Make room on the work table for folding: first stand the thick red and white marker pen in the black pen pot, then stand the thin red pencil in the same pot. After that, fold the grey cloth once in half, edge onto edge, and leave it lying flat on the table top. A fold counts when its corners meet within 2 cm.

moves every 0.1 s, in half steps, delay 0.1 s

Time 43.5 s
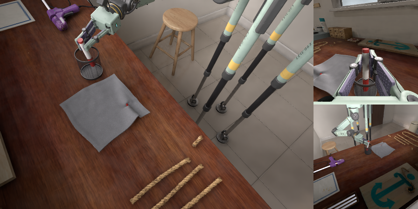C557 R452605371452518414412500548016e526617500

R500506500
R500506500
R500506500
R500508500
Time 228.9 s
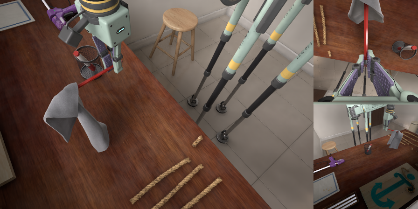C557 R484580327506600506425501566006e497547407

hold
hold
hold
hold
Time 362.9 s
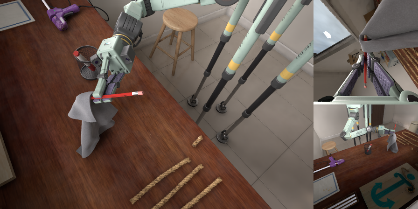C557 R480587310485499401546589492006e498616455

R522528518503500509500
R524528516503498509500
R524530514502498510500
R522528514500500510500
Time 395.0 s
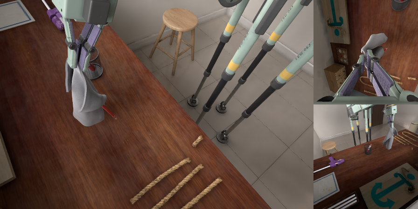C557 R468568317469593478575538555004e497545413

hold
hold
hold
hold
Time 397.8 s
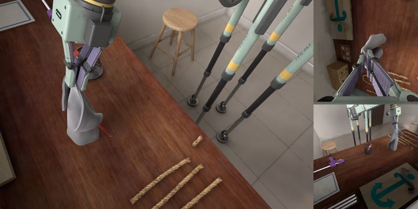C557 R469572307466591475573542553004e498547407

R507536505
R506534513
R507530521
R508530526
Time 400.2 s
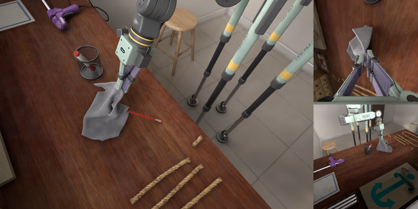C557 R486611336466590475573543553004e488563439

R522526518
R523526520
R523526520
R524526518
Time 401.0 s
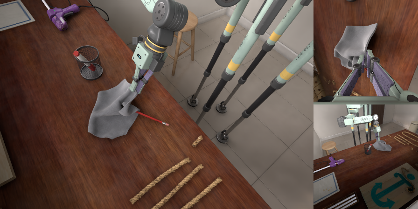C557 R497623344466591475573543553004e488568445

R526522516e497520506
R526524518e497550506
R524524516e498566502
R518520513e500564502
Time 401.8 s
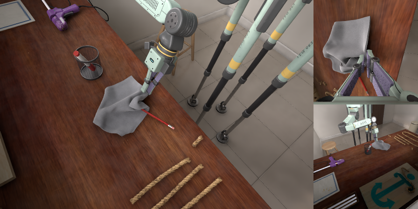C557 R505630349466591475573542553004e488584446

hold
R500498500
hold
hold
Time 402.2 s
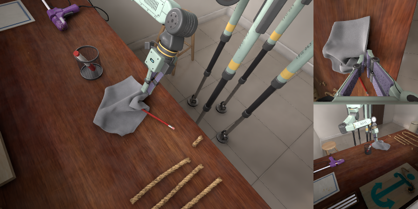C557 R505630349466591475573542553004e488585446

hold
R500500502500498500500
R499502506500496500500
R500504510500494500500
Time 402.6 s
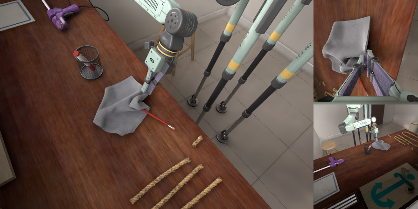C557 R505630350466591474573542554004e488585447

R500504512500492498500
R500504514502488498500
R500504516502486498500
R499504518502486498500
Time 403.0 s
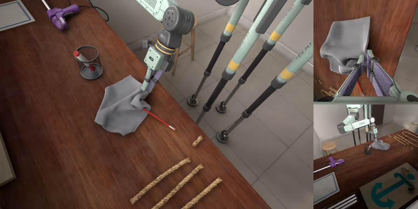C557 R505631353469591473568541560004e489585452

R499504518502488498500
R501504516502488498500
R501504516503488496500
R500504516501488496500
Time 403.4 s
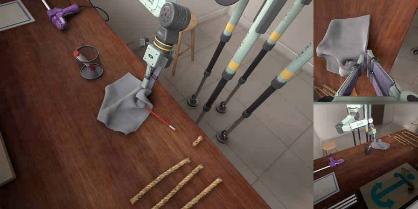C557 R505632357474592472563539567004e490586458

R498504514500490498500
R498502510502492500500
R501502506502494500500
hold
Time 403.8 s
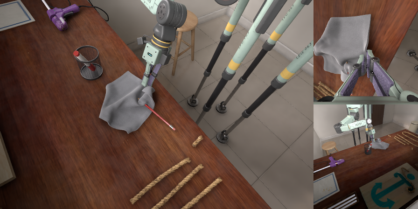C557 R505633359476592471559538572004e491587462

hold
hold
hold
hold
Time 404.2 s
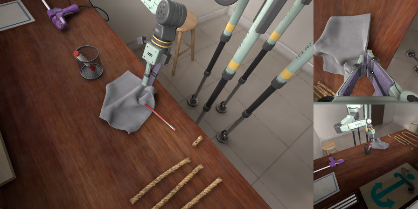C557 R505633359476593471559538572004e491587462

hold
R500500500500500500508
hold
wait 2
R500498500500500500512
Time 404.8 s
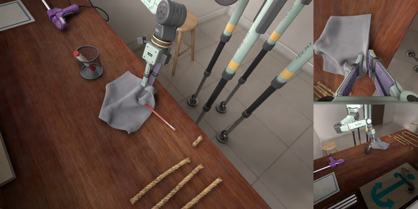C557 R505633359476593471559538572012e491587462

R500498502
R499494504
R501490504
R502484502
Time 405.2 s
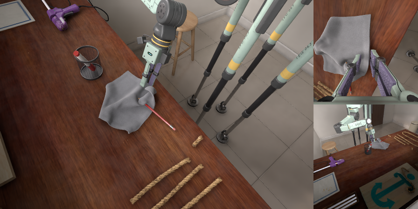C557 R505632360476593471559538572024e491586463

R501476504
R501472504
R500470502
R500474500502500498500
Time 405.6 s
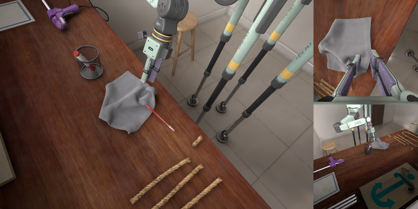C557 R505627360476593470559538572024e491583463

R500480500505500497500
R498488498507500493500
R497492491509502491500
R500494488511502492503
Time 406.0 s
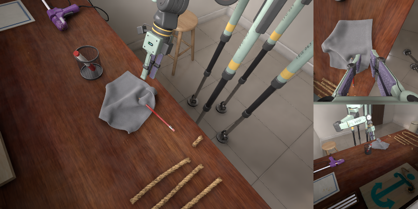C557 R505623360479594474560533573024e490580459

R499494484511502492500
R497494477512502490496
R496496473510502489500
R497496469512500490493
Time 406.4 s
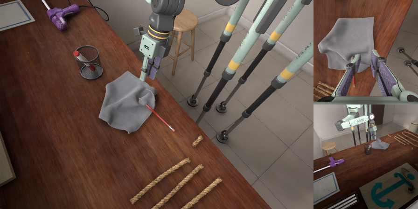C557 R504621356486598483563522574023e488577450

R497496465511500492500
R496496461511502492500
R495498457511502492500
R495498455509502491500
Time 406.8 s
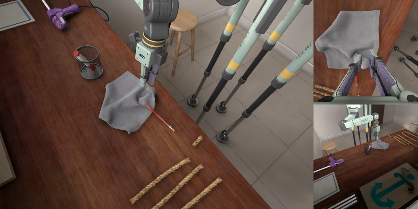C557 R503620348493599492565511575019e487575437

R495500457509502491500
R494500463507500493497
R496500471505500497500
R499500482502500498500
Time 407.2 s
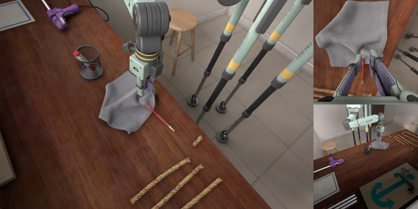C557 R502620339499600499566502575017e487573427

R500500490
hold
R500500500500500500500
hold
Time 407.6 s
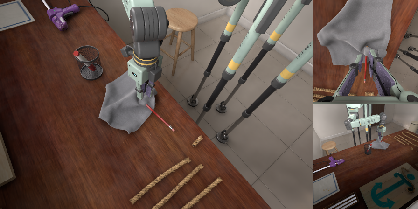C557 R502620337500600500566500575016e488573425

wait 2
R500502500500502500500
R500506500500502500503
R500512500500502500503
R500516502500502500497
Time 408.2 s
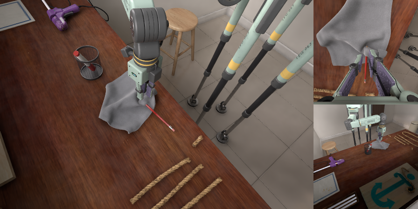C557 R502622337500600500567500575019e487574425

R500518502500502500500
R498520500500504500500
R498518500500504500500
R500516502
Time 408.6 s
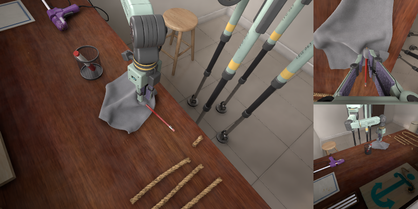C557 R502626337500600500568500573013e487576426

R502512502500502500500
R500508502
R500504500
hold
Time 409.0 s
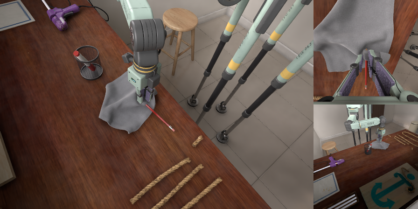C557 R502628338500600500569500572013e487577426

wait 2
R500502500
R500504500
R500506500
R500506500
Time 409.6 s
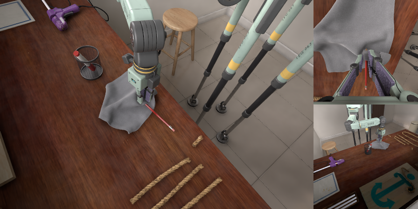C557 R502629338500600500569500572013e487577426

R500506500
R500506500
R500508500
R500508500
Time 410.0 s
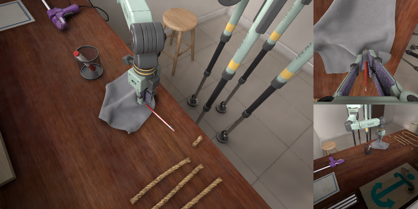C557 R502630338500600500569500572013e487578426

R500506500
R500506500
R500506500
R500508500
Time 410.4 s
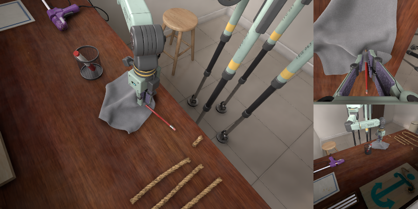C557 R502631337500600500569500572013e487578426

R500508500
R500508500
R500508500
R500500500
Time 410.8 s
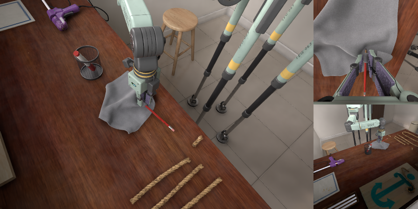C557 R502632337500600500569500572014e487579426

hold
hold
hold
hold
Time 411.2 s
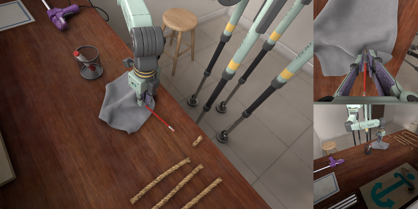C557 R502632337500600500569500572013e487579426

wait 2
R500504500
R500506500
R500508500
hold
R498508500
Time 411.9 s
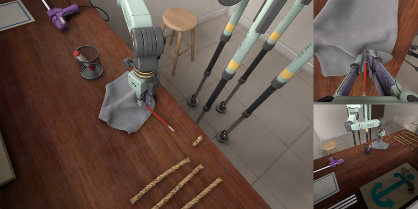C557 R502632338500600500569500572014e487579426

R498510500
hold
hold
hold
R500510500
